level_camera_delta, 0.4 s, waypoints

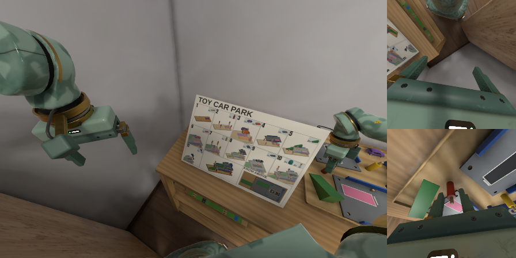R 555 483 248, 20 94 -28, 82 0 57, 36. L -209 269 171, 1 100 0, -97 1 -26, 110. Base. Head -15 47. Camera 532, 0 73 69, 100 0 0

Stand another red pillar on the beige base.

R500507500501500500500 L500500500 B500500500
